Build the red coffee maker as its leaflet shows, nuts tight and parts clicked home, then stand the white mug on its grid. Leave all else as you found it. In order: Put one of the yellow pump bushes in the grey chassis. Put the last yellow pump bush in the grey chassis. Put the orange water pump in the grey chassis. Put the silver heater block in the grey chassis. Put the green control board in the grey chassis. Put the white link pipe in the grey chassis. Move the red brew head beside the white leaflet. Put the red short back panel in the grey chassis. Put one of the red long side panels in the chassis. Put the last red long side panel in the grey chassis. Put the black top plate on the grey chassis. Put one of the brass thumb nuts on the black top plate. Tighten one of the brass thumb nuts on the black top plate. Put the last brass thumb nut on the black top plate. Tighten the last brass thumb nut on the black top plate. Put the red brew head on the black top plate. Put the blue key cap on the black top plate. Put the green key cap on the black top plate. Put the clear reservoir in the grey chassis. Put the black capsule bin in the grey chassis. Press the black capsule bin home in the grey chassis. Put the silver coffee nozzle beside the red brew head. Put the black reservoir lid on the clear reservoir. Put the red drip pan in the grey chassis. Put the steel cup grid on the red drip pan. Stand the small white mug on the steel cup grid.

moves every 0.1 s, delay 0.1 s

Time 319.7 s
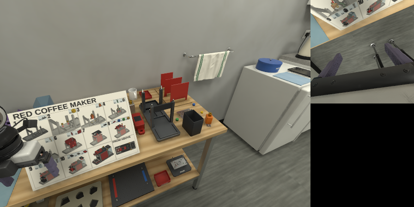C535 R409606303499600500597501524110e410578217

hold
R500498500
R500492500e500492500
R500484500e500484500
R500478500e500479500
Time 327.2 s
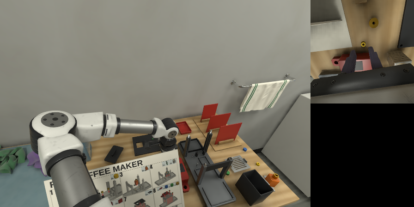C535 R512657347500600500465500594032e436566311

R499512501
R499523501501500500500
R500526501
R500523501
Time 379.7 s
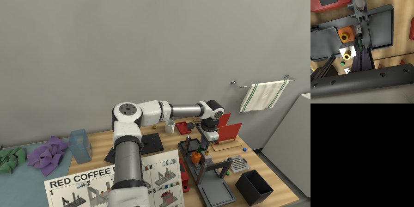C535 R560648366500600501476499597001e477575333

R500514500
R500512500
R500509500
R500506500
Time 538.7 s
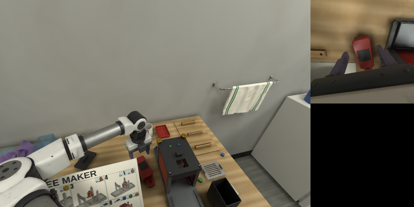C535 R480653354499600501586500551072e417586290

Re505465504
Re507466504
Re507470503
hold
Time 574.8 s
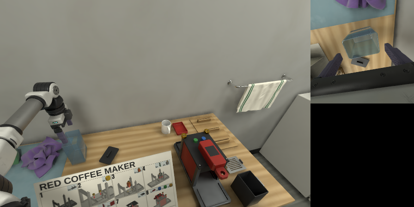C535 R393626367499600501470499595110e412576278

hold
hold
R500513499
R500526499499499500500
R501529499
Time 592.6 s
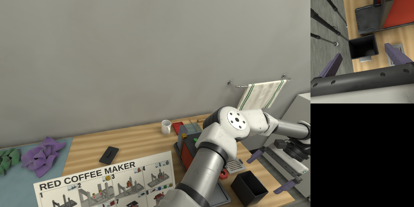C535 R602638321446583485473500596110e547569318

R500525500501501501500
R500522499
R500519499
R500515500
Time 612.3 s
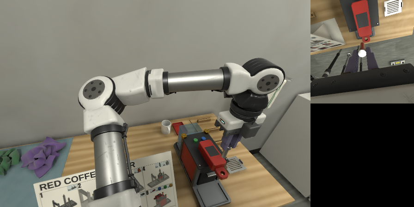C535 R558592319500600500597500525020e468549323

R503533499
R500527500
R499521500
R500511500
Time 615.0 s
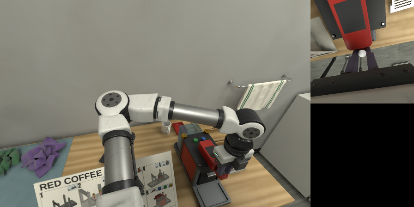C535 R561624318501600500597499524020e471562329

R500502500500500500510
R500502500500500500509
hold
hold
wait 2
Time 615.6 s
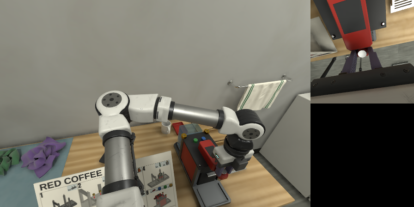C535 R561624318500600500597499524030e471562329

R499489500
R500472500
R495461504500493500500
R484459510500481500500
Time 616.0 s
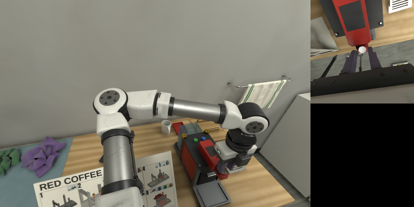C535 R561616318501600500597499525029e470560328

R471471518500473500500
R458492526500470500500
R451510531500469500500
R449518532500469500500
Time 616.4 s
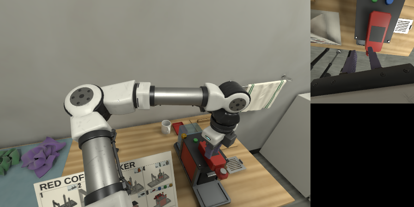C535 R543609329501600501575499566029e453554318

R450520531500469500500
R451520531500469501500
R450520531500469501500
R449520531500469500500
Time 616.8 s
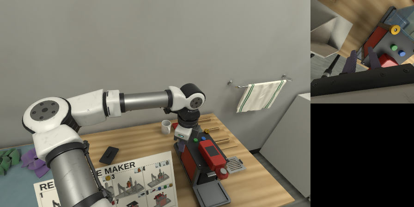C535 R521617342500600501537499593029e437557308

R448520528500469500500
R447520525500469501500
R446520522501469501500
R445520520501469500500
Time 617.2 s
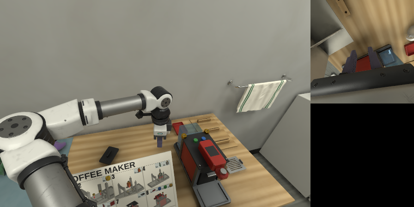C535 R501625352500600500497500600029e429560301

R444520517500469500500
R443520514500469500500
R443520512500470501500
R443520511500470501500
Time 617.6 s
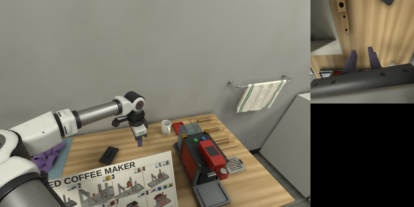C535 R473635360500600500447500585029e419564288

R442520511500469501500
R442520512501469500500
R446521511501470500500
R450523510500472501500
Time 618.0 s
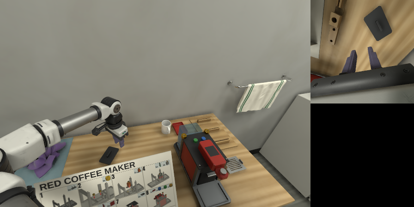C535 R449644365500600501415500552029e415569282

R460524508500477501500
R473525505500483500500
R485519503500490500500
R494509501
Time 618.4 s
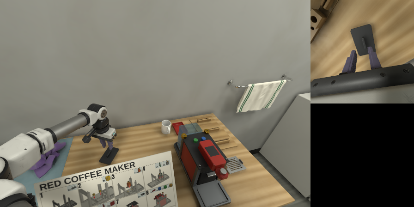C535 R436653367500600500404500528029e414573281

R499501500501499501500
hold
R500500500
R500506501
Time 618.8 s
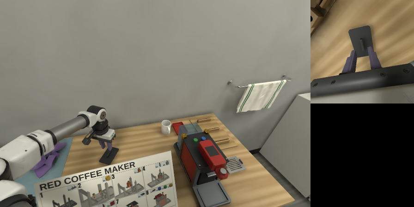C535 R435654367499600501403499526029e414574281

R500517501
R500524500
R500524500
R500520500
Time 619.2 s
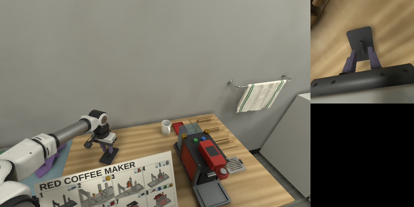C535 R435662367499600501404499526029e414577282

R501517500
R501511500
R500505500
hold
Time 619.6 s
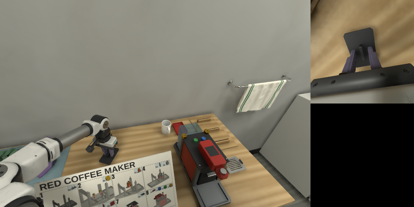C535 R435668367499600501404499526029e414581283

hold
R500500500500500500471
hold
hold
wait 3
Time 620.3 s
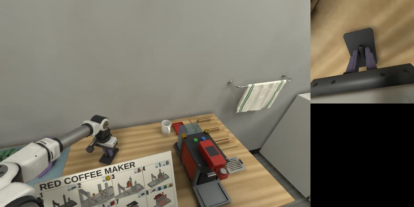C535 R435668367499600501404499526007e414581283

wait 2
R500499500
R500492500
R500484500
R500477500
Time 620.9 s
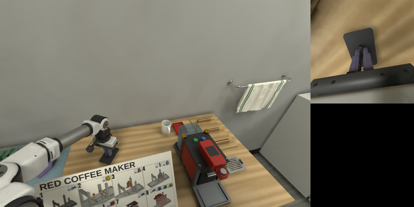C535 R435667367499600501404499526007e414581283

R500476500
R500484500
hold
hold
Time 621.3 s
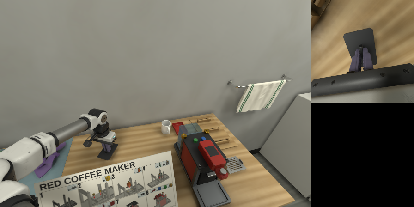C535 R435658367499600501404499526007e414576282

hold
B500498500
B500494500
B500487500
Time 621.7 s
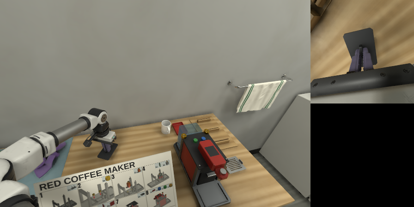C535 R435658367499600501404499526007e414576282

B500480500
B500474499
B500469499
B501465499
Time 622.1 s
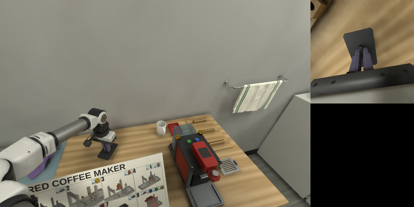C535 R435658367499600501404499526007e412576282

B501462500
B500460500
B500460499
B500461499
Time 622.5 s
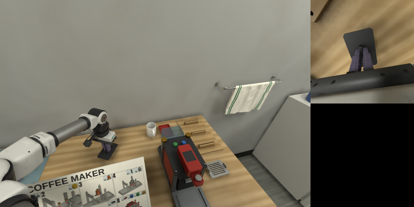C535 R435658367499600501404499526007e414576282

B500462499
B500465500
B501469500
B501475500
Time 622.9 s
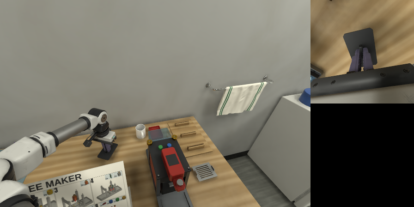C535 R435658367499600501404499526007e412576282

B500481499
B500487499
B500494500
hold
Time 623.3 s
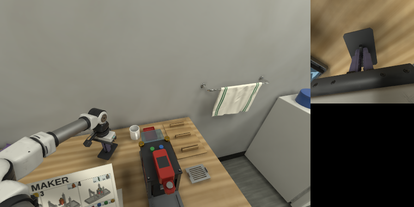C535 R435658367499600501404499526007e413576282

hold
hold
hold
hold
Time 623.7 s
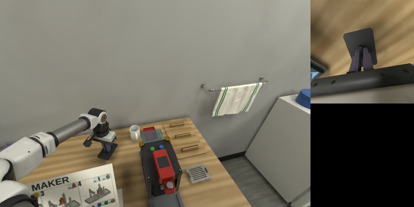C535 R435658367499600501404499526007e414576282

hold
R500484500
R500467500
R500454500
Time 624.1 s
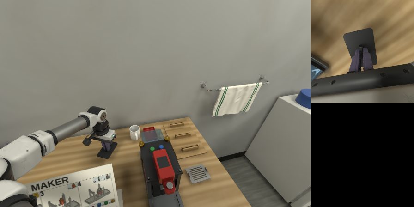C535 R435651367499600501403499526007e414572281

R504450500500501500500
R517453500500506500500
R531460500499513500500
R543471500499521500500
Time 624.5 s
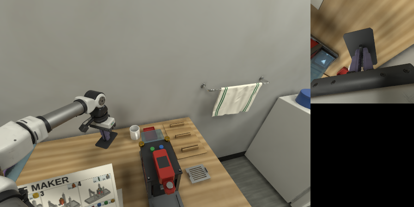C535 R440633367499600501405499532007e415564280

R551481499500527500500
R554485499500530500500
R554486499500531499500
R554486500500530499500
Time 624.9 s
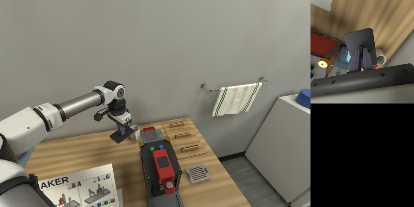C535 R462624367499600501426498567007e419559286

R553486500500529500500
R550487499499528500500
R544490499499524500500
R536495500500518499500
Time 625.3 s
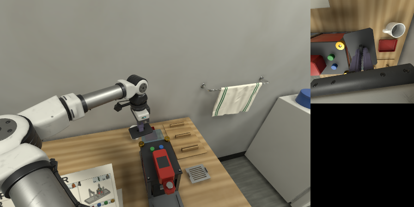C535 R484619367499600501461499592007e426558295

R528501500500511499500
R518509500500505500500
R509513500
R503509500
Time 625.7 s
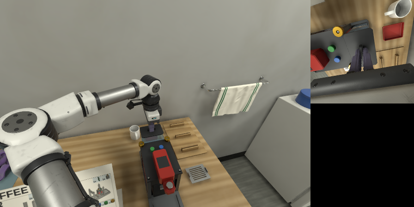C535 R495620367500600501475499597007e431558302

R501503500
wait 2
R500501500
R500503500
R501507500
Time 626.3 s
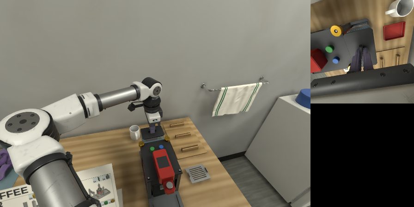C535 R495622367500600501474499597007e431560303

R501510500
R500511500
R499510500
R500506500
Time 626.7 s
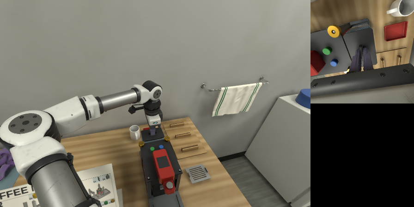C535 R496626367500600501474499597007e431561303

hold
hold
R500504500
R500506500
R500508500
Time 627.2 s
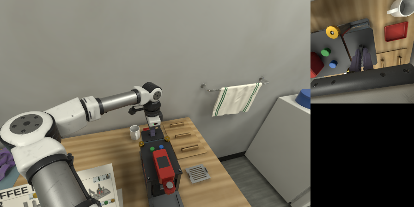C535 R496627367500600501474499597007e431562304

R500510500
hold
hold
R500506500
R500503499
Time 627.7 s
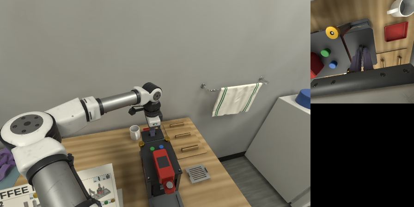C535 R495627367500600501474499597007e431562304

R500502499
hold
hold
R501502500500500500523
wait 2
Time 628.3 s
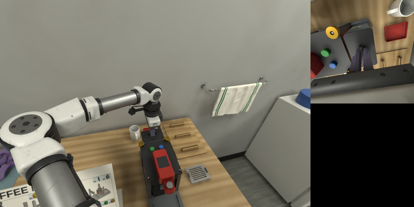C535 R495627367500600501474499597007e431562304

R500501500
hold
hold
R500492500
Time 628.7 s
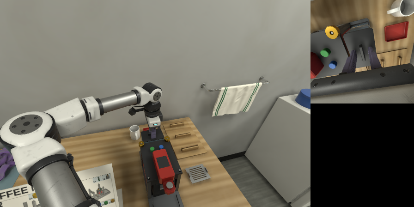C535 R495628367500600501474499597030e431562303

R500477500
R500475511499501503500
R501488530498501508500
R502504546497500511500
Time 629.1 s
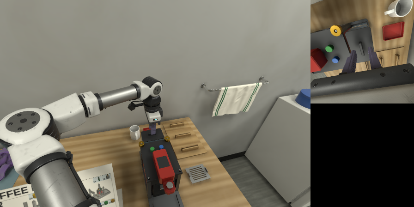C535 R496620370497600500475499597030e436558308

R503513552497500512500
R502519551497501512500
R502523549498501512500
R502530545498500513500
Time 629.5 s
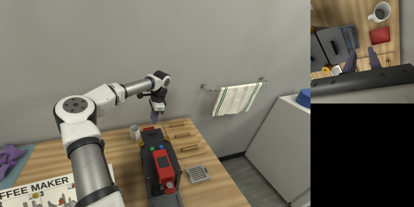C535 R496624389482598495475500597030e452561320

R501537540498501513500
R500542530498501512500
R500543519499501510500
R499539511500501507500
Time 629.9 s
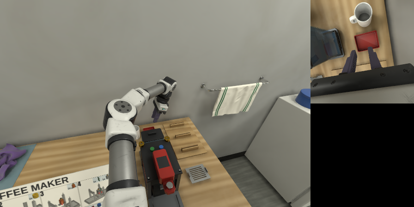C535 R497641406463593490476500597030e479576333

R499534505500500504500
R500524502
R500511500
hold
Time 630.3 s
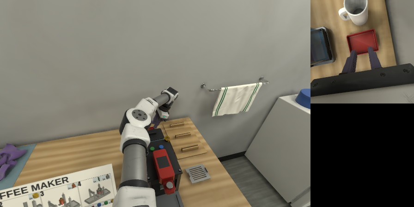C535 R497653408459591490476500597030e483582334

hold
hold
R500501500500500500540
R500501500500500500540
R500500500500500500540
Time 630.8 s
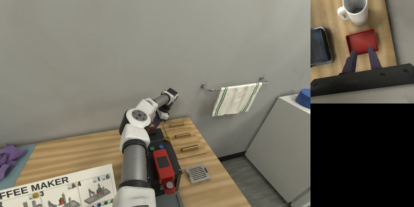C535 R497654408459591490476500597030e483582334

R500500500500501500540
R500500500500500500540
R500500500500500500540
R500500500500500500540
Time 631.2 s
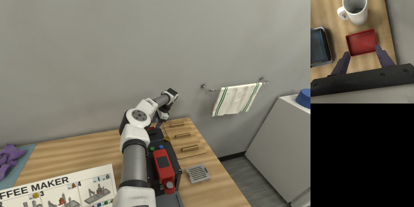C535 R497654408459591490476500597080e483582334

R500500500500500500530
hold
hold
R500506500
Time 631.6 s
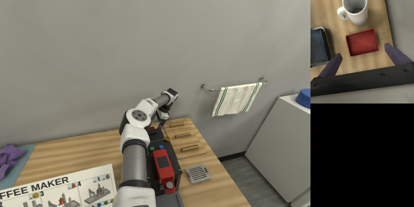C535 R497654408459591490476499597110e483582334

R500518500
R500525500500499500500
R500524500
R500520500
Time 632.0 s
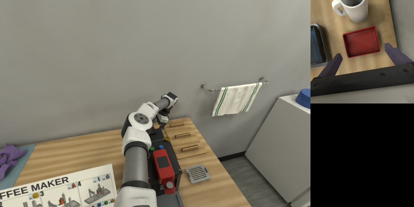C535 R497662408459591490475500597110e484586334

R500517500
R500512500
R500505500
hold
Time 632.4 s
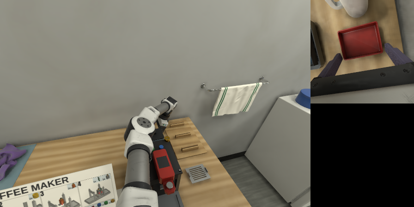C535 R497668408459591490475500597110e486590334

hold
hold
R500500500500499500460
R500500500500499500460
R501500500500500500460
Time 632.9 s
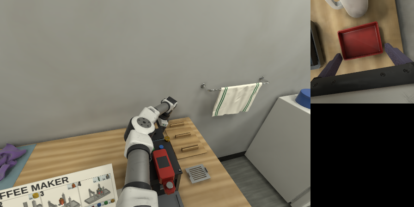C535 R497668408459591490474499597110e486591334

hold
R500500500500500500460
R499500500500500500490
R500499500500500500490
R500492500500500500490
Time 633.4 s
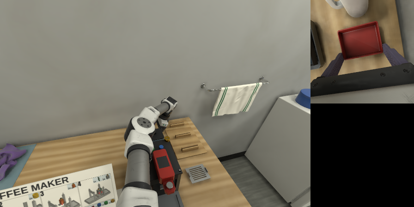C535 R497668408459591490475499597099e486591334

R500484500
R500478500
R500476500
R500484500
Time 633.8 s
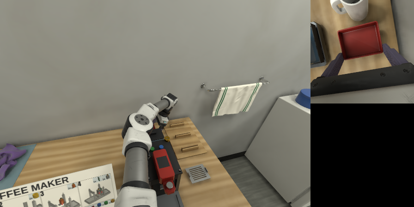C535 R497661408459591490475499597099e484587334

R500494500
hold
hold
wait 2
R500484500
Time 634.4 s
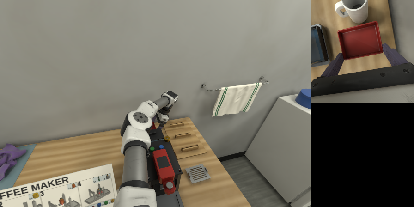C535 R497658408459591490475499597099e484585334

R500467500
R500453500
R500448500500500500500
R500449501
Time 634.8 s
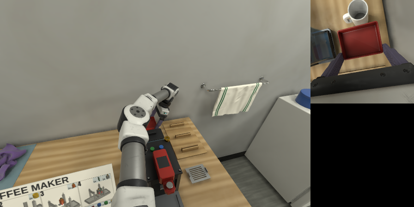C535 R497643408459591490475499597099e482578334

R500457500
R500475500
R500491500
hold
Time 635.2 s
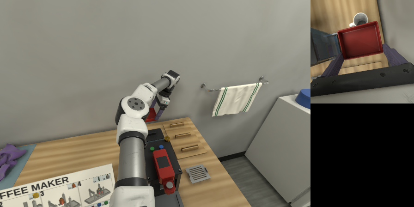C535 R497628408459591490475499597099e482569333

hold
B499502500
B498506500
B496513500
